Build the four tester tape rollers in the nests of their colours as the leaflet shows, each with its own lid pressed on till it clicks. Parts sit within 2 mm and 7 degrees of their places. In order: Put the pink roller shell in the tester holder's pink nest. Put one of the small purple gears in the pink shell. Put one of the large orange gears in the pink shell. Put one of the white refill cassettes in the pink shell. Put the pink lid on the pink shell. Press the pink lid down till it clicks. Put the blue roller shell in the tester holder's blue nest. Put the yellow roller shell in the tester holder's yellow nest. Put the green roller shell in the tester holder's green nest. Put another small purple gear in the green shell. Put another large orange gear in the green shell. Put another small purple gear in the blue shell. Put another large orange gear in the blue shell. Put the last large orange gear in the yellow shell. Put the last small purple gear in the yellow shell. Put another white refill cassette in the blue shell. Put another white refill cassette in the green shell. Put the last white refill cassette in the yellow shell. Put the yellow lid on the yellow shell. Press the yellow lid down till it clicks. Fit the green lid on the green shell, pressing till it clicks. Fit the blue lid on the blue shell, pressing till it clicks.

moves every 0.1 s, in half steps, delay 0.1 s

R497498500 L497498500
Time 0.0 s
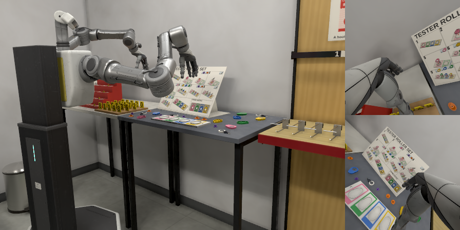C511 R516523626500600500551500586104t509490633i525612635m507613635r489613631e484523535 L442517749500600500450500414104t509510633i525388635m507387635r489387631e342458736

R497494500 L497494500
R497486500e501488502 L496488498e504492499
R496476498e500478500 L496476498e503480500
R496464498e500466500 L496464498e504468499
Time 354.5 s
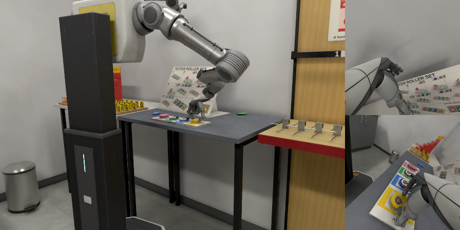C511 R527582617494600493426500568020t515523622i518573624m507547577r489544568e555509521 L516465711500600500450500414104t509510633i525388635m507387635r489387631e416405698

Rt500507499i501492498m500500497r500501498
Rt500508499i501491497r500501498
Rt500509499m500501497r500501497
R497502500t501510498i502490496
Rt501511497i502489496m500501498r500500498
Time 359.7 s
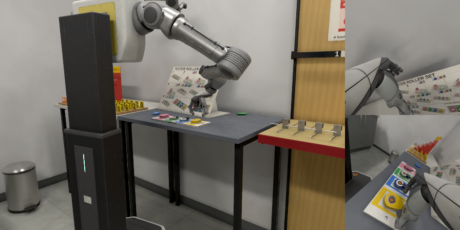C511 R531576620494600493426500568032t514518623i516584624m507548576r489544568e557507523 L516464711500600500450500414104t509510633i525388635m507387635r489387631e416405698

R533488528
R521492519
R509496509
hold
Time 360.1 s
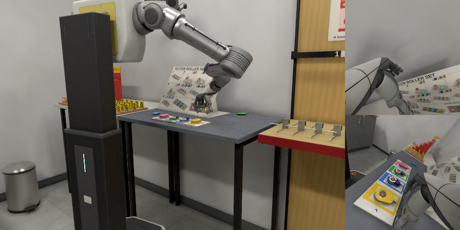C511 R537574625494600493426500567031t514518623i516583624m507547580r489544571e560506528 L516465711500600500450500414104t509510633i525388635m507387635r489387631e416405698

hold
hold
hold
R509496506502504499500
R522492514502508499500
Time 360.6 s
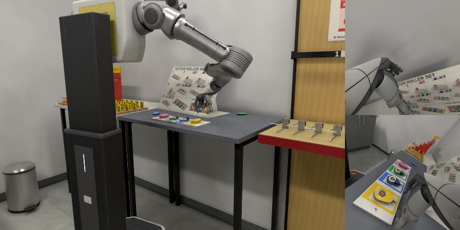C511 R537574625494600493426500568031t514518623i516583624m507547580r489544571e560506528 L516464711500600500450500414104t509510633i525388635m507387635r489387631e416405698

R544484527502516499500
R563480539500522497500
R583478551502528496500
R595482557504530495500
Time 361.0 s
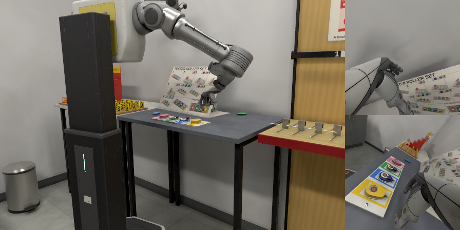C511 R546572631494600495434500575031t514518623i516583624m507547580r489544571e561505531 L516464711500600500450500414104t509510633i525388635m507387635r489387631e416405698

R602488559504530495500
R604494558502530496500
R605498560502530496500
R603504561502528496500
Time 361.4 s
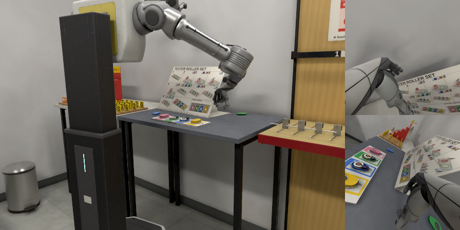C511 R567570643495600497451500587031t514518623i516583624m507547580r489544571e564505540 L516465711500600500450500414104t509510633i525388635m507387635r489387631e416405698

R596508569503526493500
R591512575503524493500
R583518581503522493500
R574522582501520494500
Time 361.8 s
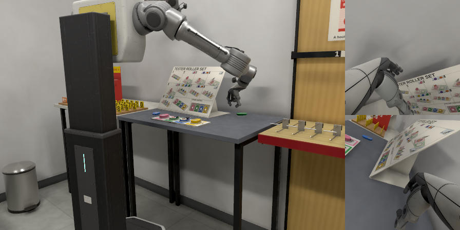C511 R588572657497600499468500595031t514518623i516583624m507547580r489544571e565507556 L516465711500600500450500414104t509510633i525388635m507387635r489387631e416405698

R560524573500516493500
R544526557500512493500
R526526536501508494500
R511522519
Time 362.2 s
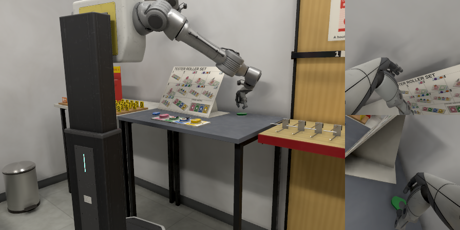C511 R602577672498600499479500598031t514518623i516583624m507547580r489544571e562507577 L516465711500600500450500414104t509510633i525388635m507387635r489387631e416405698

R502516506502502496500
R498508501
R498504497
hold
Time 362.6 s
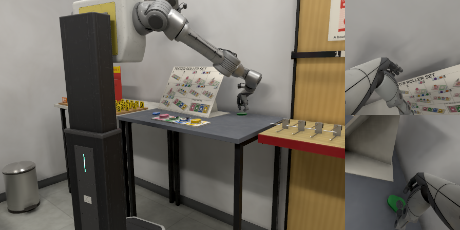C511 R604581675500600500481500598031t514518623i516583624m507547580r489544571e561507583 L516464711500600500450500414104t509510633i525388635m507387635r489387631e416405698

R494498499
hold
hold
hold
